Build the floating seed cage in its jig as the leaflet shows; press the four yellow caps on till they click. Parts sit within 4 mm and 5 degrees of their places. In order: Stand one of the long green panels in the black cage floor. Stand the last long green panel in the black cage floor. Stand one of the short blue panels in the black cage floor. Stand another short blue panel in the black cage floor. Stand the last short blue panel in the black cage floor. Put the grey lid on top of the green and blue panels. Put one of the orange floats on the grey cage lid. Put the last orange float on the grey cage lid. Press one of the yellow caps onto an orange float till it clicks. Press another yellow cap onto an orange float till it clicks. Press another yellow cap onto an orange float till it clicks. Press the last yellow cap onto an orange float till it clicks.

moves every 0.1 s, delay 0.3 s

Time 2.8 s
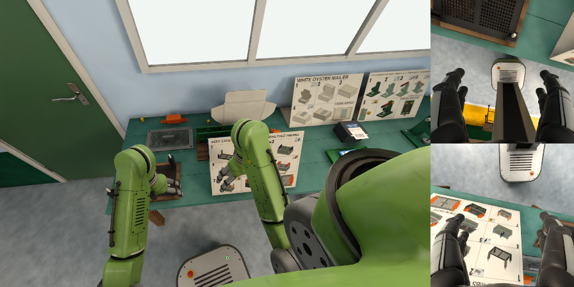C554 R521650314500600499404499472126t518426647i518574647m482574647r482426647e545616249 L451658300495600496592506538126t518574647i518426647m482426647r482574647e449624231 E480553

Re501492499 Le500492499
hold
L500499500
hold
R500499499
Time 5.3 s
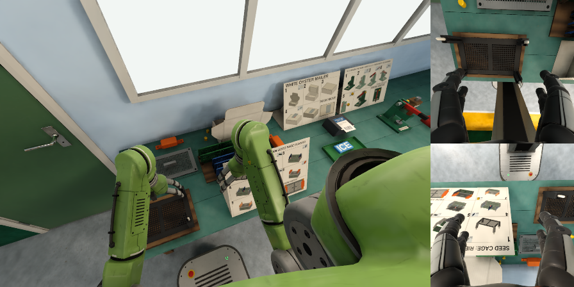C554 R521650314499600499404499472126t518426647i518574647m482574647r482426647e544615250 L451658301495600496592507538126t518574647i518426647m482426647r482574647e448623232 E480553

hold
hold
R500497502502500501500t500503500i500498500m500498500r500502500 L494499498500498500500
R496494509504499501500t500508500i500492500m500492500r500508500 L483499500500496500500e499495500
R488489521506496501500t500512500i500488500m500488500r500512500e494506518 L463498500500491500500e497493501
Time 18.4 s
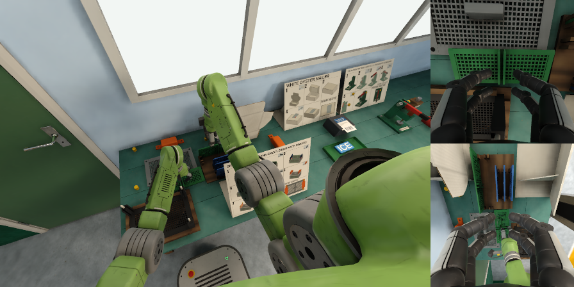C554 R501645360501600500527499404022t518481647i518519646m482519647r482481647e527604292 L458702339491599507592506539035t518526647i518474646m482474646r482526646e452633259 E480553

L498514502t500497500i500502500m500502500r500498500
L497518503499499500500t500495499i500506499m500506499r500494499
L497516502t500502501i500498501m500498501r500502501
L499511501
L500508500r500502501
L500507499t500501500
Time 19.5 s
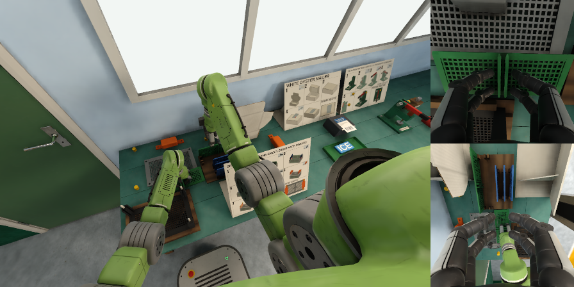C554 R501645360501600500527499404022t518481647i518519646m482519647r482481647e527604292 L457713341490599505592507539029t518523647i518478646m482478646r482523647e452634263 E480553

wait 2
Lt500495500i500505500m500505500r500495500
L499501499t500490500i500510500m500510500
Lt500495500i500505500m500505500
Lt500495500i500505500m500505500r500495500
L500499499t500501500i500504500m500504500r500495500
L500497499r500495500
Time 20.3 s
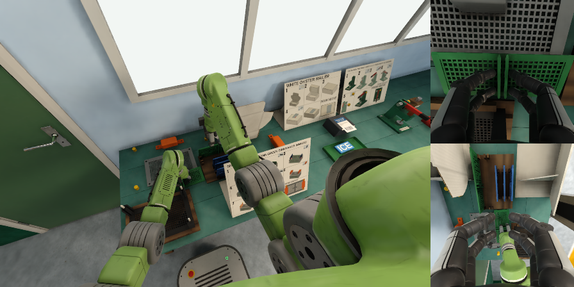C554 R501645360501600500527499404022t518481647i518519646m482519647r482481647e527604292 L456713341491599505592507539016t518516647i518484647m482484647r482518647e452634264 E480553

L500491499t500491496i500512495m500512495r500489495
L500486499t500481492i500523489m500523489r500477489
L500484499t500477489i500527485m500528484r500472485
L500486498t500480491i500526486m500527486r500474487
L500488500m500526486
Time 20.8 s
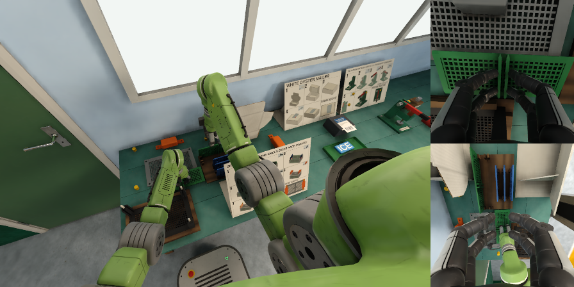C554 R501645360501600500527499404022t518481647i518519646m482519647r482481647e527604292 L457709341491599505592507539012t518515646i518486646m482486646r482515646e452633262 E480553

L500493500i500525487m500525487
Lt500482491r500475488
hold
L500499498r500476488
hold
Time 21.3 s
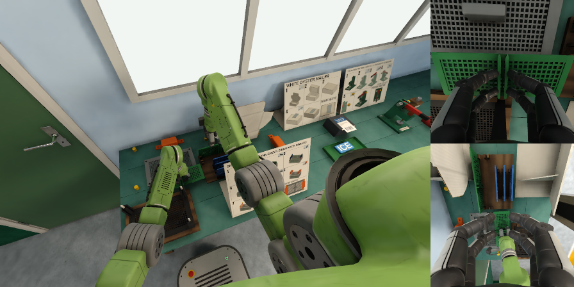C554 R501645360501600500527499404022t518481647i518519646m482519647r482481647e527604292 L457705341491599505592507539012t518515646i518487646m482487646r482515646e452633262 E480553

hold
hold
L499497499502500500500t500481491r500475487
L500494499504500502500
L501487498509500504500
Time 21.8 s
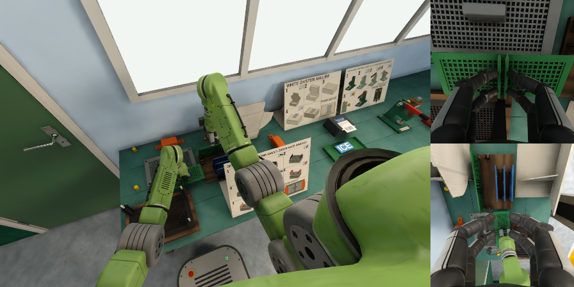C554 R501645360501600500527499404022t518481647i518519646m482519647r482481647e527604292 L457705341491599505592507539012t518514646i518487646m482487646r482515646e452633262 E480553

R499499498 L504480497515500506500
R497498496 L506475496520500508500
R493498494 L508472496524500510500
R485500491499500500500 L510472496526500511500
R477501487 L511474496527501511500
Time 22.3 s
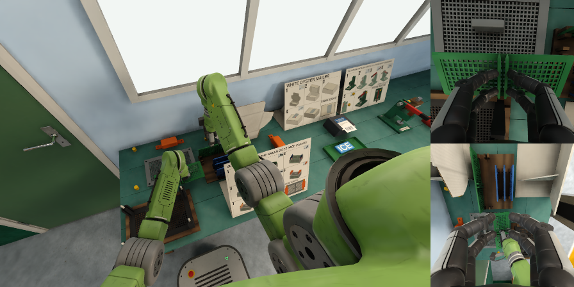C554 R501645360501600500527499404022t518481647i518519646m482519647r482481647e527604292 L458698340482595526591506541012t519514646i518487646m482487646r482514646e453637248 E480553

R473501485499500499500 L512476497527501510500
R473500484498500499500 L513476496528501510500
R472500484 L515477496528501510500
R472500484499500500500 L517478495528501511500
R473500484499500500500 L518479494528501510500
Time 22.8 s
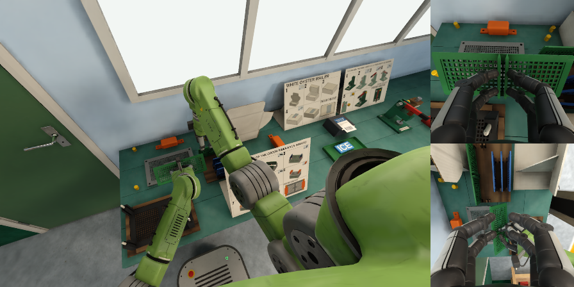C554 R489646354502600497527497404022t518481647i518519646m482519647r482481647e522604291 L463686340467567566590503542012t519514646i518487646m482487646r482514646e451642228 E480553

R475501485498500500500 L518481493528501509500
R481500489 L518483493525502508500
R489500493 L516485495521502507500
R496499496 L511490496514501505500
L507494498508501502500
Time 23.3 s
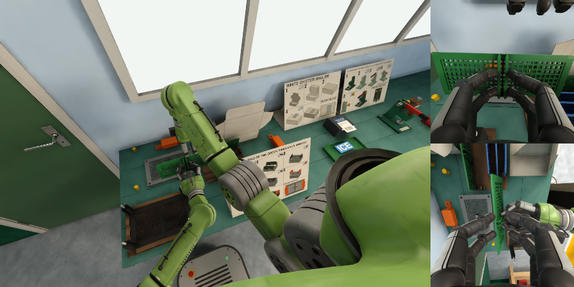C554 R475646347503600495527494404022t518481647i518519646m482519647r482481647e516604291 L472675339460518590591497541012t519514646i518487646m482487646r482514646e448645222 E480553

R501499499 L503497499
hold
hold
hold
hold
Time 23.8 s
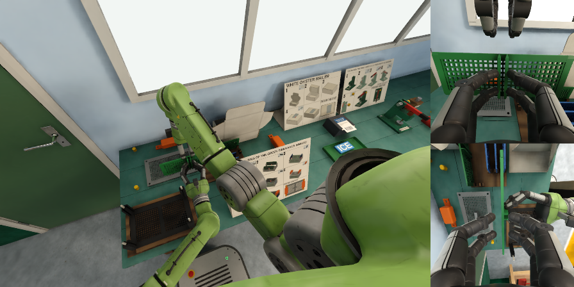C554 R474646346503600495527494404022t518481647i518519646m482519647r482481647e516604291 L474672339461507592592496539012t519514646i518487646m482487646r482514646e448646223 E480553

hold
Li500526486r500475488
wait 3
R501500498499500499500
R501503498
R501509498499500499500
R501516497
R501519497
R502519498e503510497
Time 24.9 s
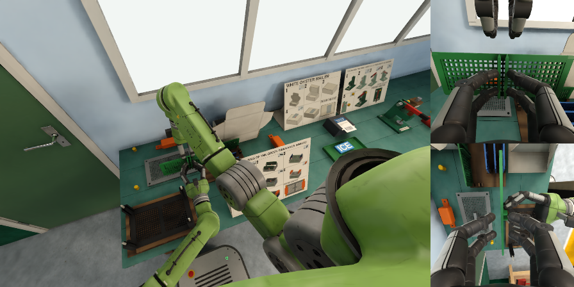C554 R474648346504600493527493404022t518481647i518519646m482519647r482481647e516604291 L474672339461507592592496539012t519514646i518487646m482487646r482514646e448646223 E480553

R501514498
R501509498
hold
hold
hold
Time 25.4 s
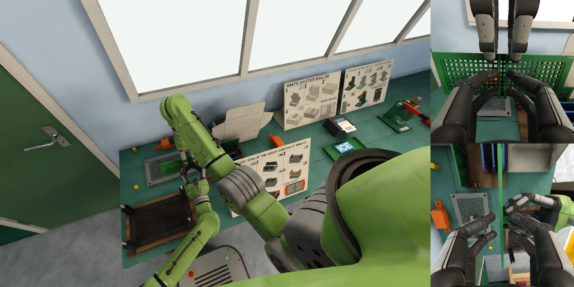C554 R475656345504600493527492404022t518481647i518519646m482519647r482481647e516609290 L474673339461508592592496539012t519514646i518487646m482487646r482514646e448646223 E480553

R500500499t500506500i500495500m500495500r500505500
R500500500
Rt500506500r500505500
Rt500506500i500495500m500495500r500505500
Rt500506500i500495500m500495500r500505500
Rt500506500i500495500m500495500r500505500
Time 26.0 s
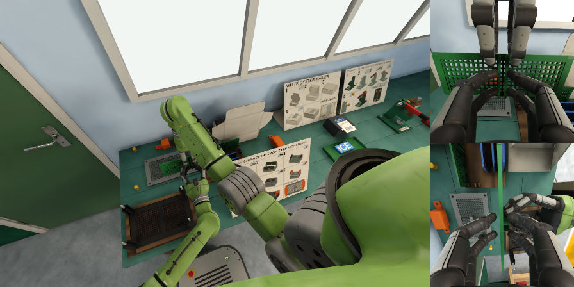C554 R475657345504600493527492404013t518486647i518515646m482516647r482485647e516610290 L474673339461507592592496539012t519514646i518487646m482487646r482514646e448646223 E480553

Rt500501500i500495500m500495500r500505500
Rt500500499i500498500m500495500r500505500
Rt500503499m500499500r500501500 Lt500486494i500520490m500520491r500481492
R500500499t500513495i500487494m500487494r500513494 Lt500495498i500507497m500507497r500493497
Rt500521490i500474486m500475486r500526485 Lt500501500i500499500m500499500r500501500
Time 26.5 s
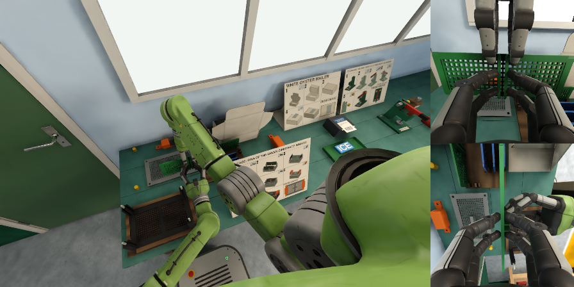C554 R475657345504600493527492404004t518490647i518510647m482510647r482491647e516610290 L474673339461507592592496539012t519514646i518487646m482487646r482514646e448646223 E480553

Rt500526484i500466477m500466477r500534477 Lt500501500i500499500m500499500r500501500
Rt500525485i500466478m500467478r500533478 Lt500502500i500499500m500499500r500502500
Rt500524486r500532479 Lt500502500i500499500m500499500r500502500
Rm500468479 Lt500506500i500494500m500494500r500506500
Lt500510500i500490500m500490500r500508500
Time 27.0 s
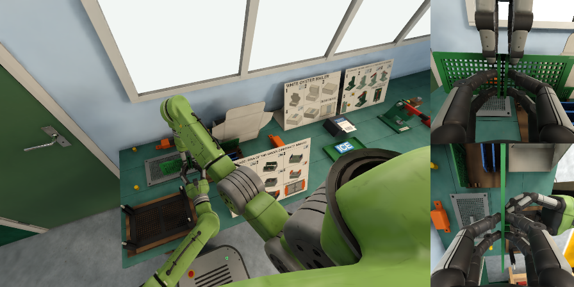C554 R475657345504600493527492404000t519494646i518509646m482508646r482493646e516610290 L474673339461507592592496539017t519517646i518484647m482484647r482517646e448646223 E480553

Lt500511500i500492500m500492500
Lt500509500
hold
Lt500501501
Lt500498500i500505499m500505499r500496500
Lt500490498i500514496m500514496r500487497
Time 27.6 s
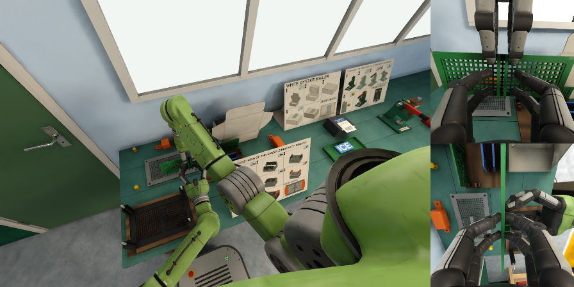C554 R475657345504600493527492404000t519494646i518509646m482508646r482493646e516610290 L474673339461507592592496539038t519529646i518475647m482475647r482525646e448646223 E480553

Lt500484495i500523492m500523492r500478492
L500499498t500485496i500518494m500518494r500482494
L503499494t500504502i500489503m500489503r500510503
L506498488t500510504i500485504m500486504r500512504
L508498479t500511503i500484503m500484503r500514503
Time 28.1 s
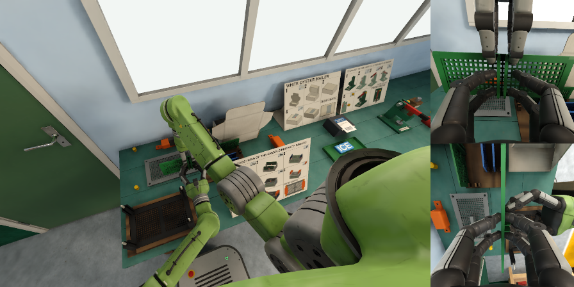C554 R475657345504600493527492404000t519494646i518509646m482508646r482493646e516610290 L474673339461507592592496539015t518518643i518486644m482486644r482515644e448646223 E480553

L509499473500499499500t500504501i500493501m500493501r500506501
L509500471498497492500i500500499m500500499r500500499
L510502471496495484500t500498500
L512505473494491475500t500499500i500503500m500503500
L512509476491488468500r500499500
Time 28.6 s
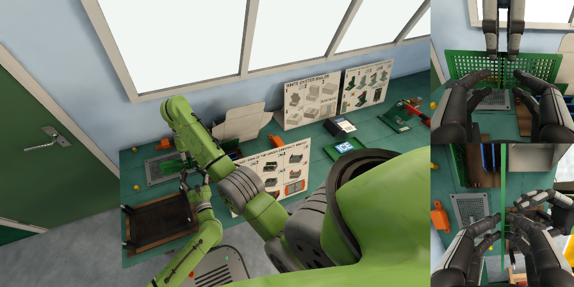C554 R475657345504600493527492404000t519494646i518509646m482508646r482493646e516610290 L478672330460509591591494540039t519527647i518472647m482472647r482527647e444646219 E480553

L508512481489485465500
L500512486487483465500
L486511493485481466500
L472509498484480468500
L460505500484481472500
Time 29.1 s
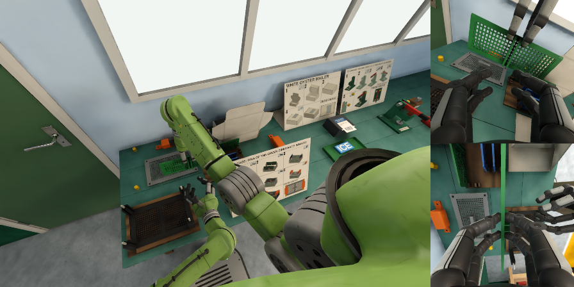C554 R475657345504600493527492404000t519494646i518509646m482508646r482493646e516610290 L484676317457544579568459560034t519525647i518475647m482475647r482525646e445645220 E480553

L452502500485483477500
L448499498486485481500
L446496496487487485500
L445495494489490488500
L444495492489491490500
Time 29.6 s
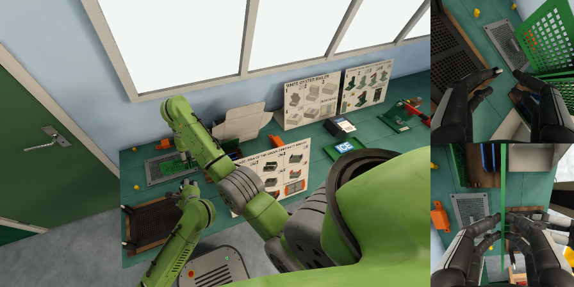C554 R475657345504600493527492404000t519494646i518509646m482508646r482493646e516610290 L463678317471585544515459590034t519525647i518475647m482475647r482525647e446643217 E480553

R498499496 L445494490490492492500
R492499492 L446492488490494493500
R479499482501500501500 L445492485490494494500
R465499473502500501500 L445491483491495494500
R457499466502500501500 L445490481492496495500
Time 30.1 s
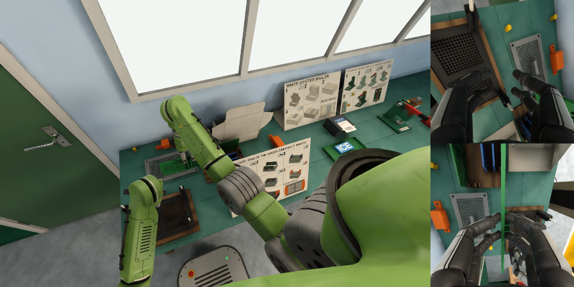C554 R473657344504600493527492404000t519494646i518509646m482508646r482493646e516610290 L433675313484596523494476597034t519525647i518475647m482475647r482525647e449640221 E480553

R453499462502500501500 L445489479492496496500
R451502461502500501500 L447490477492496496500
R452506461502500501500 L449490476493497497500
R458510465502500502500t500523487i500466478 L450489474493498497500
R467512471502500502500 L451489472493498497500
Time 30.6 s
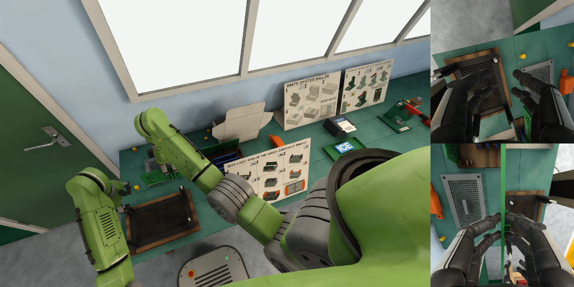C554 R453658329503600497527496404000t519494646i518509646m482508646r482493646e506612284 L407670304493599509485490598034t519525647i518475647m482475647r482525647e444635232 E480553

R480509482 L453489471494498497500
R491505491 L456489470495498498500
R499502497 L459489470495498499500
L463489472496499499500
R502499500 L474492481497500499500
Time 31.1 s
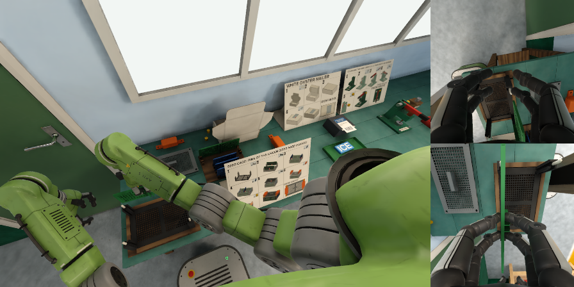C554 R435663315502600500527499404000t519494646i518509646m482508646r482493646e499615280 L380664290501600499481501598034t519525647i518475647m482475647r482525647e433627238 E480553

L486495490
L495498496
hold
hold
hold
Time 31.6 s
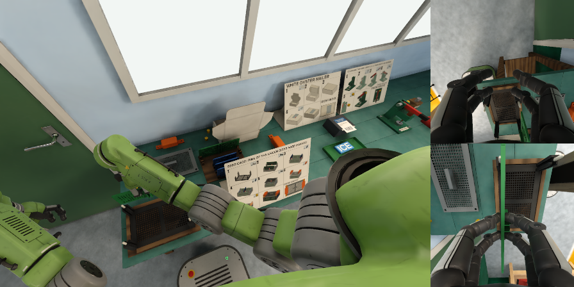C554 R435663314501600500527499404000t519494646i518509646m482508646r482493646e499616280 L365661280504600494480506598034t519525647i518475647m482475647r482525647e425622240 E480553

hold
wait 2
L501499499
hold
R503499500 L503499500
L503499500
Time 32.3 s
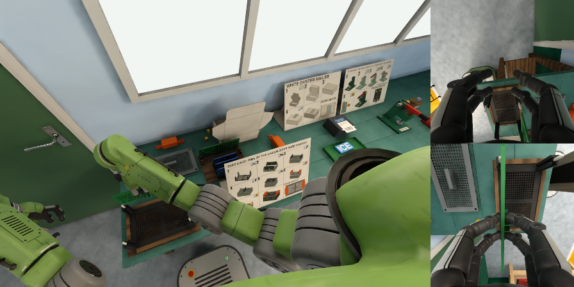C554 R435663314501600500527499404000t519494646i518509646m482508646r482493646e499616280 L365661280503600494480507598034t519525647i518475647m482475647r482525647e425622240 E480553

hold
hold
R501506500500499500500
R501513500
R501520500501498500500
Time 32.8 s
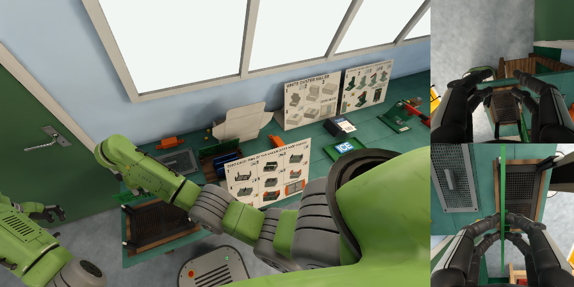C554 R435663314501600500527499404000t519494646i518509646m482508646r482493646e499616280 L365661280503600494480507598034t519525647i518475647m482475647r482525647e425622240 E480553

R500524501501498500500i500465477r500531480
R500523500
R501520500
R502524499
R502531499
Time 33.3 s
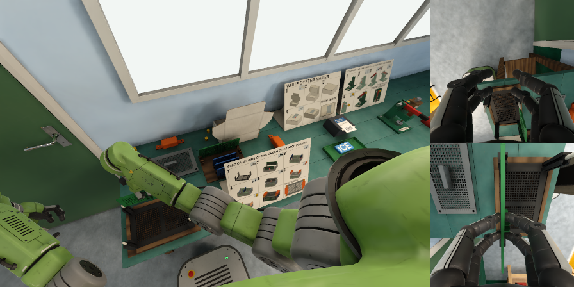C554 R434674315502600500530499405000t519494646i518509646m482508646r482493646e499620280 L365661280503600494480507598034t519525647i518475647m482475647r482525647e425622240 E480553

R501536499
R500536499
R501528498
R502517498
R502507499
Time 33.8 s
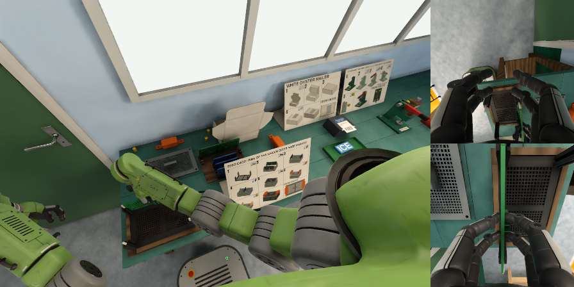C554 R434691315503600500530499405000t519494646i518509646m482508646r482493646e499625280 L365661280503600494480507598034t519525647i518475647m482475647r482525647e425622240 E480553

hold
hold
hold
hold
hold
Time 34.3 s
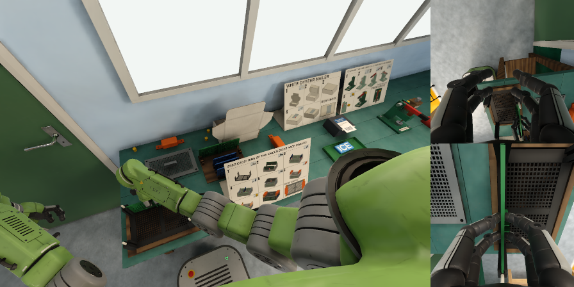C554 R434696315502600500530500405000t519494646i518509646m482508646r482493646e499627280 L365661280503600494480507598034t519525647i518475647m482475647r482525647e425622240 E480553

hold
Rt500512494i500481490m500483491r500517491
Rt500501500i500499500m500499500r500501500
Rt500499500i500501500m500501500r500499500
Rt500498500i500501500m500501500r500499500
Rt500498499i500501499m500501499r500498499
Rt500498500i500502500m500502500r500498500
Rt500494500i500505500m500505500r500495500
Rt500495500m500505500
Ri500502500m500503500
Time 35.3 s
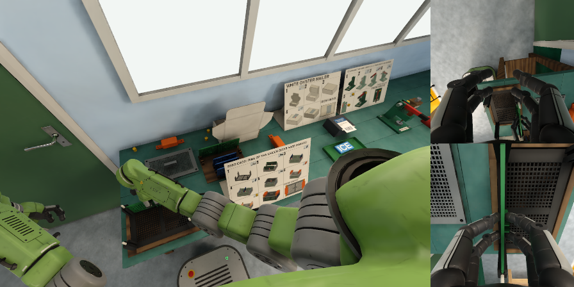C554 R434696315502600500530500405005t519490647i518512646m482511646r482490646e499627280 L365661280503600494480507598034t519525647i518475647m482475647r482525647e425622240 E480553

hold
Ri500499500
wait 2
R501493499
R502486500
R505477503500504500500
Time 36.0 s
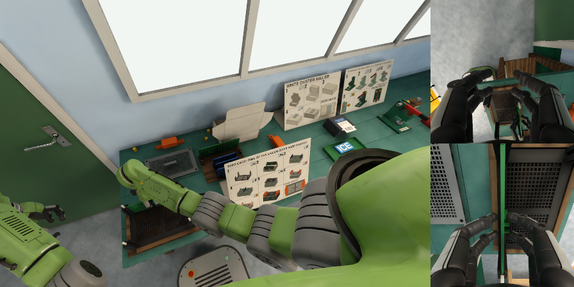C554 R435696315502600500530500405013t519485647i518515646m482515646r482485646e499627280 L365661280503600494480507598034t519525647i518475647m482475647r482525647e425622240 E480553

R509472508500510500500
R514478516500522500500
R521489525500533500500e507497510
R526496529500539500500
R527498531500541500500
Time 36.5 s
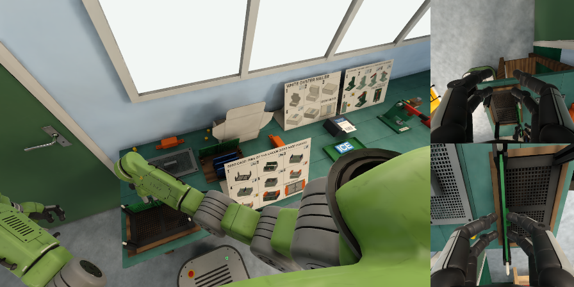C554 R439685319501600500507500400013t519485647i518515646m482515646r482485646e502626281 L365661280503600494480507598034t519525647i518475647m482475647r482525647e425622240 E480553

R528500531500542500500
R527499533500542500500
R527500532500542500500
R527500533500542500500
R528500532500542500500
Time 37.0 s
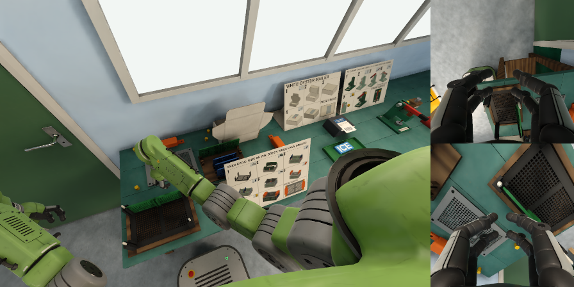C554 R451685335500600499435500424013t519485647i518515646m482515646r482485646e507627286 L365661280503600494480507598034t519525647i518475647m482475647r482525647e425622239 E480553

R528499532501542500500
R527499531501542499500
R527499530500542500500
R527499531500542500500
R528499531501542500500
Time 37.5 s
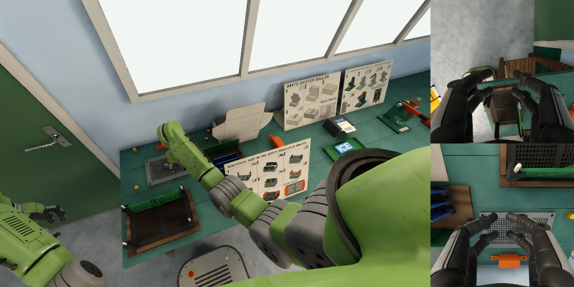C554 R461685350500600499401500485013t519485647i518515646m482515646r482485646e512628294 L365661280503600494480507598034t519525647i518475647m482475647r482525647e425622239 E480553

R528499531501542500500
R527500531501542500500
R527499531500542500500
R527499531500541500500
R524500528501538500500
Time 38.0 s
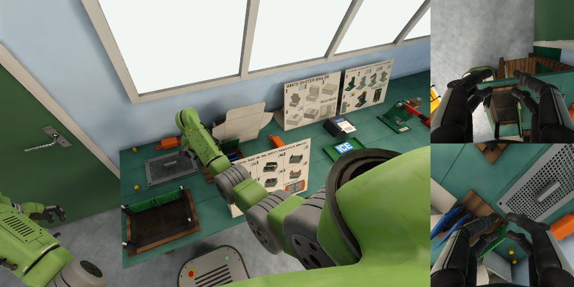C554 R473686369499600499420500560013t519485647i518515646m482515646r482485646e515626304 L365661280503600494480507598034t519525647i518475647m482475647r482525647e425622239 E480553

R520501524501532500500
R513505515501521500500
R506507506501510500500
R502505500
R501501499
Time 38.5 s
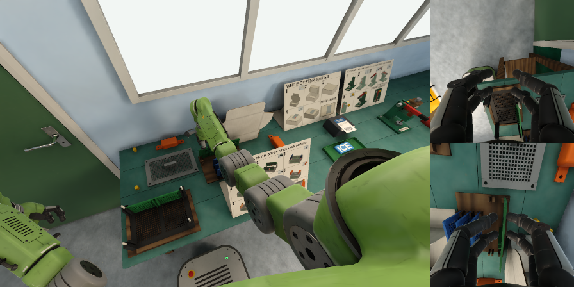C554 R484688384499600500471500596013t519485647i518515646m482515646r482485646e518621313 L365661279503600494480507598034t519525647i518475647m482475647r482525647e425622239 E480553

hold
hold
hold
hold
hold
hold
